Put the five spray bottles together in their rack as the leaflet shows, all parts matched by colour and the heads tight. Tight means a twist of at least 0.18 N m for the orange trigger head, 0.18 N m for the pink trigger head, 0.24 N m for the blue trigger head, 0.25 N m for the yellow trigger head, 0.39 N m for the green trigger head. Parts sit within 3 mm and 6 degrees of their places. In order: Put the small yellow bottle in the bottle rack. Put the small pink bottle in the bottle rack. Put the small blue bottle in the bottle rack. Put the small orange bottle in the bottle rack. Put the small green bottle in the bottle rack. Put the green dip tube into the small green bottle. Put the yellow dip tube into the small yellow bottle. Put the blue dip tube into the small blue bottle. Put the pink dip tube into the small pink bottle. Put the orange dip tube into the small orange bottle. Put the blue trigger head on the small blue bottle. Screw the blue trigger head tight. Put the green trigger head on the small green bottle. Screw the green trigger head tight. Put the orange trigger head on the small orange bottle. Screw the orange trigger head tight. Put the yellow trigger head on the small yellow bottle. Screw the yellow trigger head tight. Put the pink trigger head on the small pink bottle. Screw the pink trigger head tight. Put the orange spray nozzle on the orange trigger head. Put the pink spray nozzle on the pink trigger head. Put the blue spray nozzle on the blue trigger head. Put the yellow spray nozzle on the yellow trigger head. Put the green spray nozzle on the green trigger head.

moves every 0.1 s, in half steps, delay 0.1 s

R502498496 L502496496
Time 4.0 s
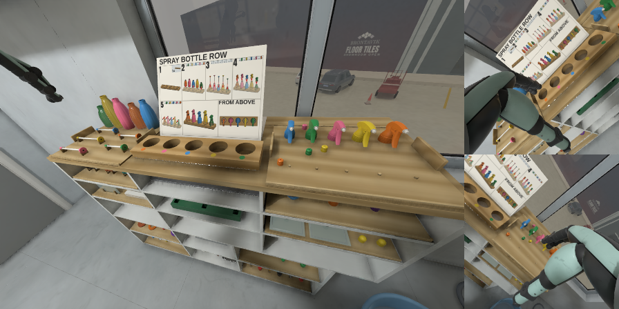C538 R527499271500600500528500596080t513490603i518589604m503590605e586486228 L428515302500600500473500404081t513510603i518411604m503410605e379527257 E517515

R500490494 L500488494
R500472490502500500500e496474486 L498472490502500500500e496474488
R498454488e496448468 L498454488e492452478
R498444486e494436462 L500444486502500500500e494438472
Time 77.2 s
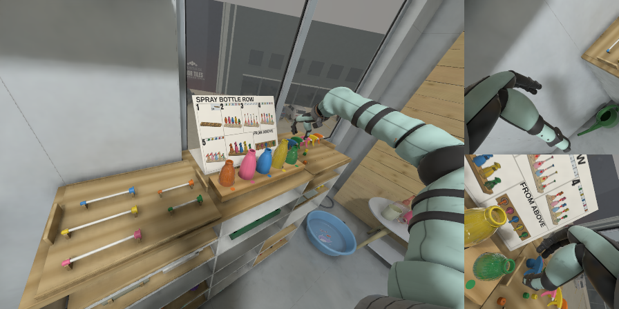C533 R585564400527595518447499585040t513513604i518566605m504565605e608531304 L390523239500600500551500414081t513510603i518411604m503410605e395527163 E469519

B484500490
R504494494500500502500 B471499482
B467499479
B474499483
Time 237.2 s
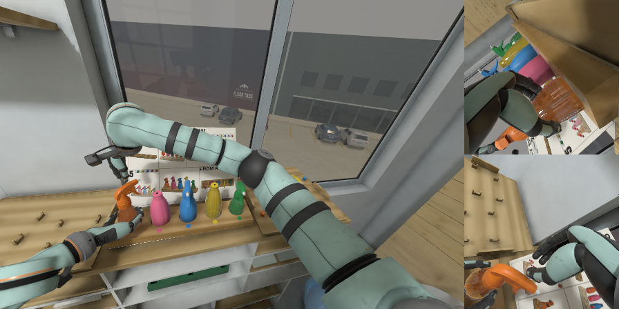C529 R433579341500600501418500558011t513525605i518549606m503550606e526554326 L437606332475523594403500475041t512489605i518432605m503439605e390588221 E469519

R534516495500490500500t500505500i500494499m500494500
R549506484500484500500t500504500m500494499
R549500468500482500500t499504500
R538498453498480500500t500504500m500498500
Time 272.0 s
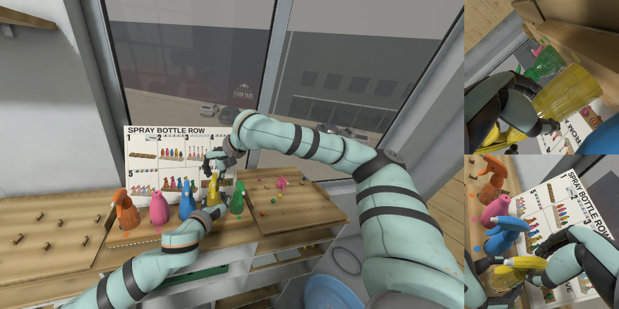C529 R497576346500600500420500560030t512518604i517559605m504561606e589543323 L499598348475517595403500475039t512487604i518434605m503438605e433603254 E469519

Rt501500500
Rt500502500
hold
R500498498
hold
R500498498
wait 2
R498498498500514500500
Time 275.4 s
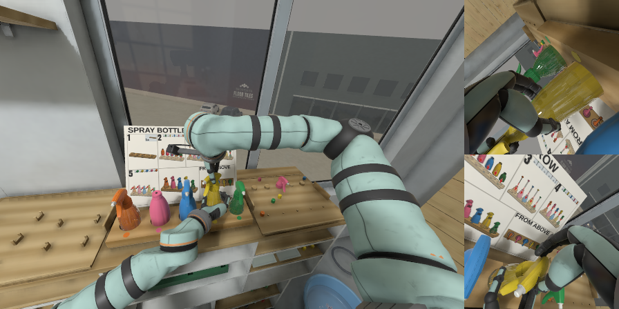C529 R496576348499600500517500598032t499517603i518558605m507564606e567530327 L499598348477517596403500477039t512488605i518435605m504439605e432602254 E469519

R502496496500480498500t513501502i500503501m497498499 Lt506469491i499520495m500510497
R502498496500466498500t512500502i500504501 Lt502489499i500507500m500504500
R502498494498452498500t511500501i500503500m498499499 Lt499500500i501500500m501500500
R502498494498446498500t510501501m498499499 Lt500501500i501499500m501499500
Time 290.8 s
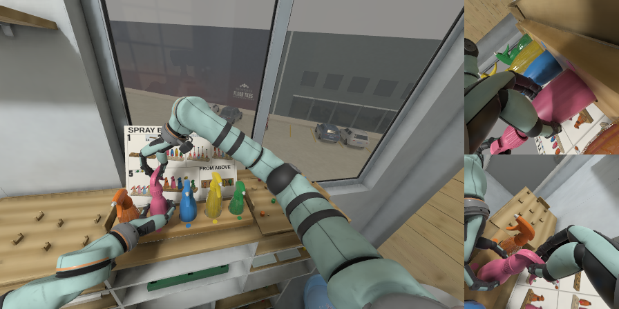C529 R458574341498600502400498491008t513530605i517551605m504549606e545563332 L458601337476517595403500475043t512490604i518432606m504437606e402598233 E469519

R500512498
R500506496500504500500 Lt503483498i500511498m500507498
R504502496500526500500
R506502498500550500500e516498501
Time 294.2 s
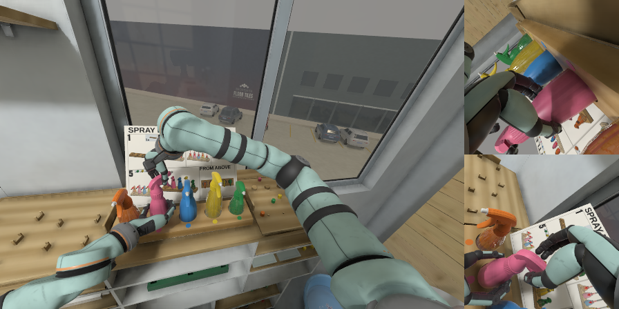C529 R459576340499600503418498558033t512516605i518561605m504562605e549557332 L458601337476517595403500475042t512490605i518433605m503438605e402598233 E469519

R502470500t500505500i500496500m500496500
R496470508t500506500i500495500m500495500
R489474516498500498500t500506500i500495500m500495500
R485484523496500498500t500505500i500495500m500494500
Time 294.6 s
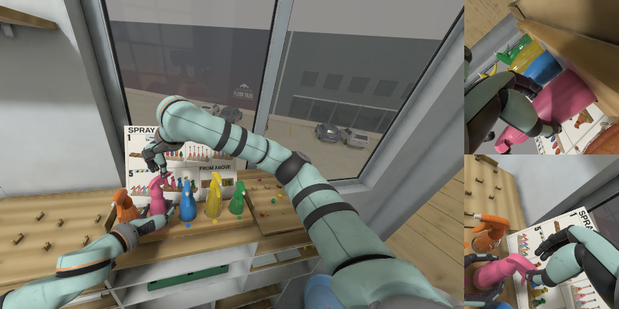C529 R459571341500600503418498558025t512521605i518558605m504558605e548554332 L458601337476517595403500475042t512490605i518433605m503438605e402598233 E469519

R483494525t500505500i500495500m500495500
R487506520t500505500i500495500m500494500
R492516512500500502500t500505500i500495500m500494500
R498524504t500505500i500495500m500494500
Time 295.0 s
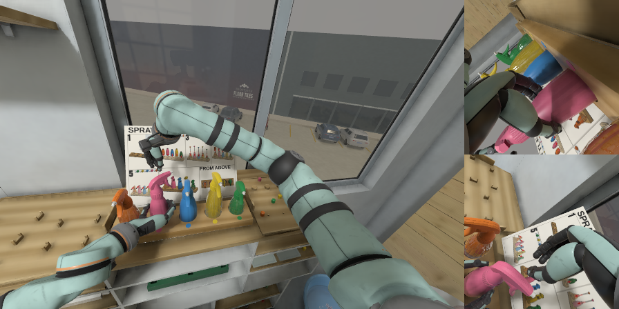C529 R455572346500600500418500558011t513527605i518551605m504551606e544555332 L458601337476517595403500475042t512490605i518433605m503438605e402598233 E469519

R508526500500498500500t500505500i500494500m500494500
R530518495500492500500t500506500i500494500m500494500
R546506486500486500500t500506500i500494500m500494500
R549500470500482500500t500502499i500497499m500499499
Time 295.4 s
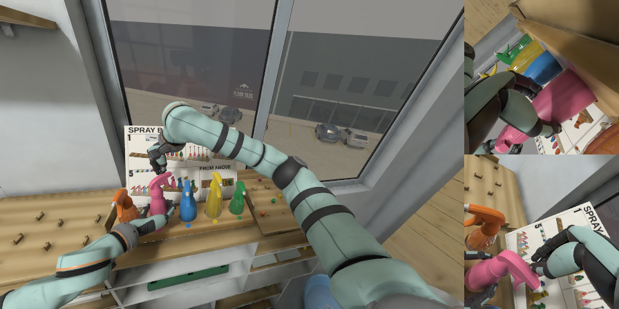C529 R461576346500600501415500553000t513535605i518545606m504544606e550558333 L458601337476517595403500475042t512490605i518433605m503438605e402598233 E469519

R542500456500480500500t501508497i499493497m500496498
R522498443498480498500t502514494i499488495m500494497
R498498438498480498500t501508498i500495498m500496499
R474498445500480500500t502509497i500495498
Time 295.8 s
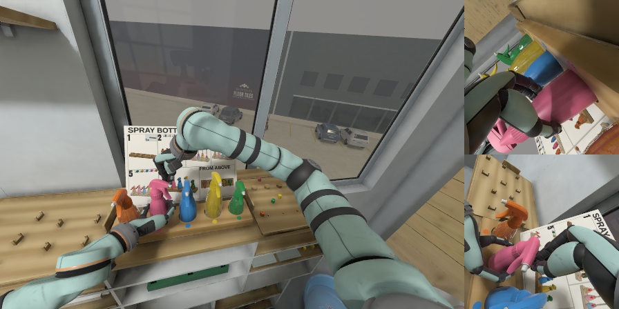C529 R466577335500600501408500539000t511535604i518540605m504541605e556559333 L458601337476517595403500475042t512490605i518433605m503438605e401598233 E469519

R454498458498480500500t503516494i499491496m500496498
R443498478498480500500t504523489i498485493m500493496
R440500500500480500500
R447500526500480500500t502507498i498495498m501500500e442520494
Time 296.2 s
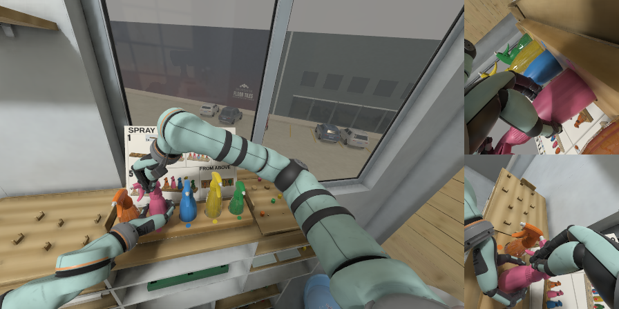C529 R455577329500600500403500524000t511539603i518540605m503539604e545560332 L458601337476517595403500475042t513491605i518434605m503438605e402598233 E469519

R462500543500480500500t503511496i499492497m501499499
R484500553500480502500m501498499
R506498556500480502500t502506497i500495498m500499499
R528498551502480502500t501498500i499500500m500501501
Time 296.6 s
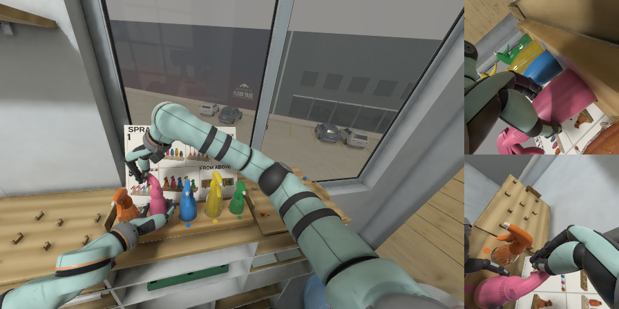C529 R449577339500600499401500510000t512539604i519541605m503540605e539562331 L458601337476517595403500475042t512491605i518434605m503438605e402598233 E469519

R545498538502482500500t500498500i499501500m500501501
R559496516502482500500t501509496i498493497m500498499
R562498496500480500500t502517493i498487495m500495497
R553498472500480500500t503518492i498488494m501494496
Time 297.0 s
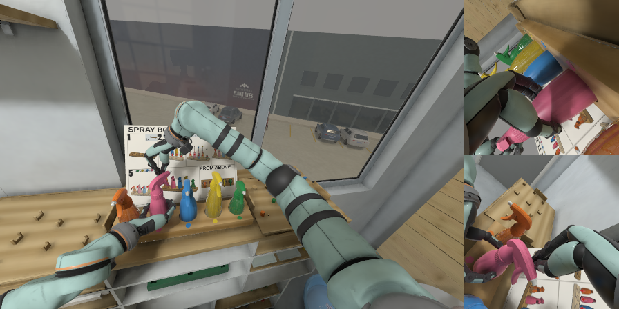C529 R459577346500600501400500495000t511538603i518540605m503541605e545564332 L458601337476517595403500475042t512491605i518434605m503438605e402598233 E469519

R540498455500480500500t505522490i497485493m502491496
R522498449500482498500t502506499i497497499m501497499
R504498452498486498500t502504499i498498499m500497499
R493498458498488498500t501495501i501503501m500501500
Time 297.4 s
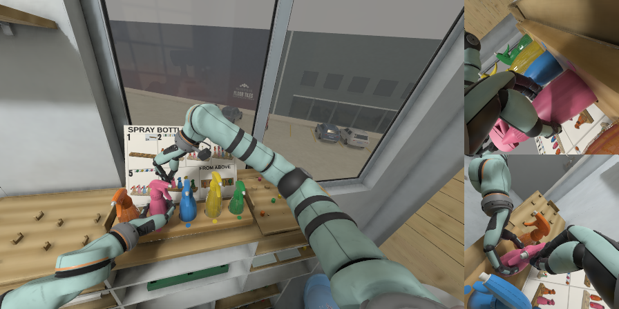C529 R467577336500600501402500480000t511541603i517539604m503541606e553566332 L458601337476517595403500475042t512491605i518434605m503438605e401598233 E469519

R489496468498490500500t501496500m500501500
R493488482498492500500
R500480496i501503501m499501500
R500470502t500490502i503510503m499509502
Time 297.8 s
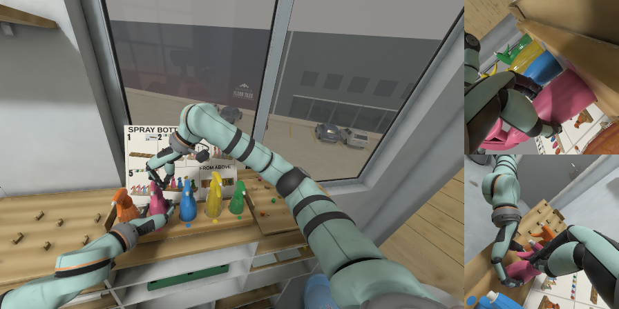C529 R466575332500600500403500475000t511539603i519540605m503542606e552564332 L458601337476517595403500475042t512491605i518434605m503438604e402598233 E469519

R496466502t500477502i503521503m499516501
R488478506t500471501i501528502m499521501
R480492511i500522499m501520499
R477500515t501489499i499516498
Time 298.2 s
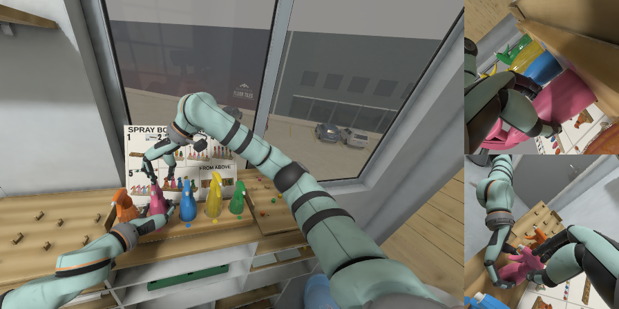C529 R463571334500600500403500475038t510513604i521565609m502563607e548561332 L458601337476517595403500475042t512491605i518434605m503438604e402598233 E469519

R477500515i498508498m501506499
R480500513i498501498
R484500511
hold
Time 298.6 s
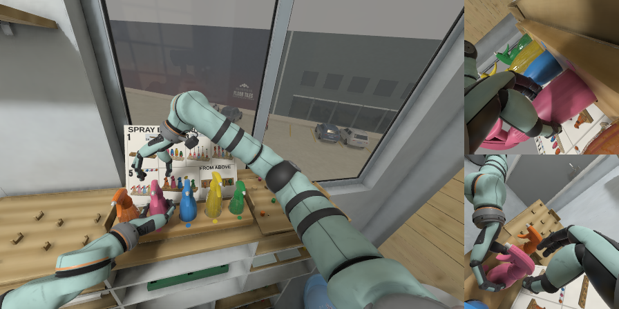C529 R458571337500600500403500475047t511509604i519570606m503569606e543561332 L458601337476517595403500475042t512491605i518434605m503438605e402598233 E469519

Rt501501501m501499500
Ri499499500
R500498498
R500498496502502500500 Lt504466491i499520496m501510498
R501500486502512500500 Lt506452480i499530490m501515495
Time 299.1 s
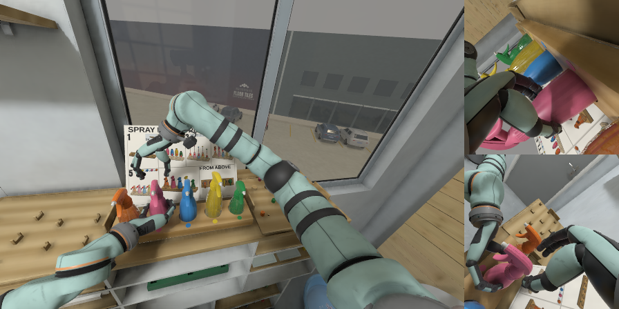C529 R458572337500600500403500475046t512510605i518568606m504568606e543561332 L458601337476517595403500475042t512491605i518434605m503438605e402598233 E469519

R503506478500526500500e514512499 Lt507449477i499532489m501517494
R503516478500542500500 Lt508448475i499535487m500520493
R501522484500550500500t500503500i500497500m500496500
R502518490500548500500t500504500i500495500m500494500
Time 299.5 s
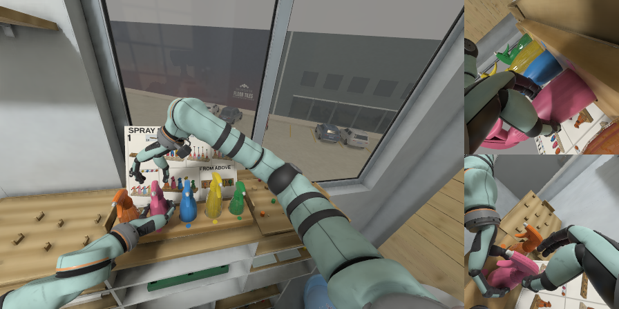C529 R458575334500600501400500499045t512510605i517568606m504568606e547563332 L458601337476517595403500475040t512489605i518434605m503438605e402598233 E469519

R500510496500542500500t500504500i500495500m500494500
R500502498500538502500t500505500i500495500
R500498500500534500500t500501499i500498499m500498499
R500498500500532500500t501513497i500491498m500495498
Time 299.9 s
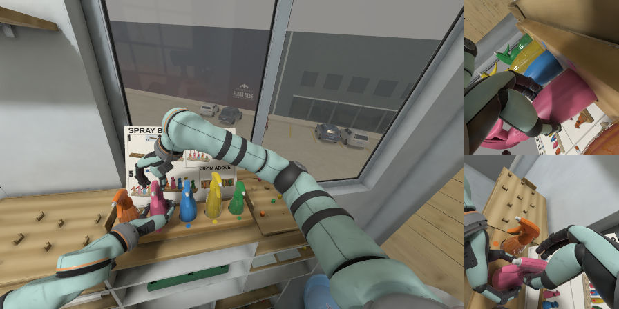C529 R458577333500600501405500531034t512515605i517562606m504562606e549560333 L458601337476517595403500475040t512489605i519434605m503439605e402598233 E469519

R498496498500532500500t500502500i500499500m500499500
R500496498500526500500
R500496498502518500500t500501500i500501500m500498499
Rt501508499i500496499m500496499
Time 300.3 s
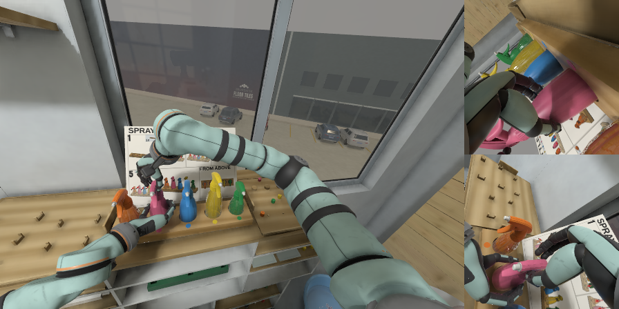C529 R458577333500600500414500551030t512518604i517560605m504561606e548556333 L458601337476517595403500475040t512489605i519434605m503438605e402598233 E469519

R502498500500502500500t501503500i500499500m500498500
Ri500499500m500497500
Rt500501500i500499500
R500498498500502500500t500501500
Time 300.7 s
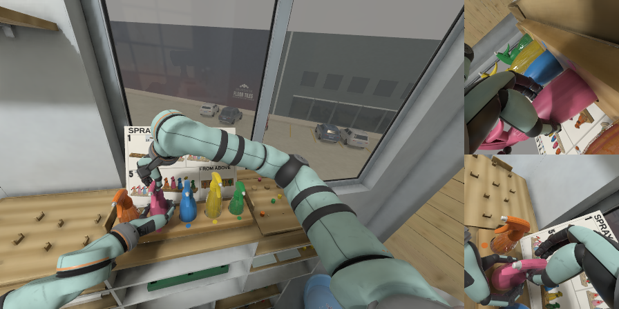C529 R458577333500600501415500553026t513521604i517558605m504561606e548556333 L458601337476517595403500475040t512489605i519434605m503438605e402598233 E469519

R498498498500514500500
R496496498500526500500t500500499i500501501
R496496498500530500500
R496498498500530500500i500501500
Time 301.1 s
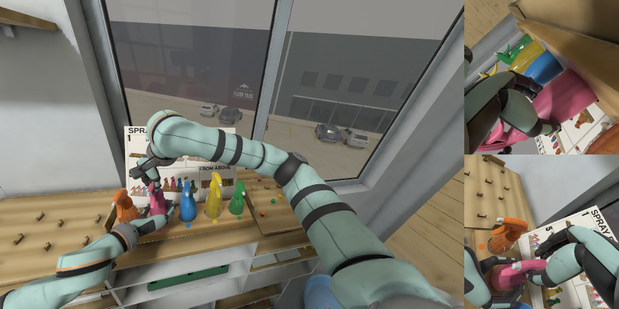C529 R457577333500600500423500563026t512520604i517557605m504560606e546553332 L458601337476517595403500475040t512489605i519434605m503438605e402598233 E469519

R496498498500530500500t500500501
R496496498502530500500e478488497
R498496498502532500500
R498496500500532500500t501501500
